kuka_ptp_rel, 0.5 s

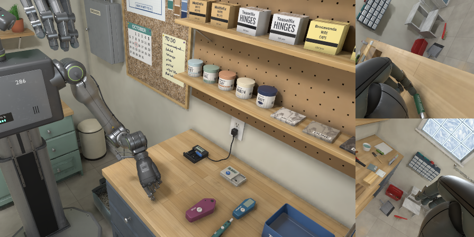R joints 127 7 30 15 -116 27, 676 54 782, 0 0 -100, 100 0 0, 114, tips 18 -13 147, 25 124 148, 5 125 149, -15 125 145, -33 123 122. L joints 6 23 120 20 -84 -16, 559 366 18, 11 26 -96, -91 40 0, 34, tips 18 -20 148, 18 -90 149, 7 -54 75, -12 -51 67, -26 -50 61. Torso joints 849. Camera 1284 -136 929, -64 57 -51, 65 76 3

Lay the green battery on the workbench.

R: PTP_REL {A1 -0.11, A2 0.02, A3 0.30, A4 0.00, A5 -0.18, A6 0.03}
L: PTP_REL {A1 1.30, A2 1.60, A3 2.00, A4 1.30, A5 -2.84, A6 1.79}
L: GRIP(40.7)
L: SET_thumb({thumb_x 0.0, thumb_y 1.0, thumb_z 0.0})
L: SET_index({index_x -0.4, index_y -1.0, index_z -0.2})
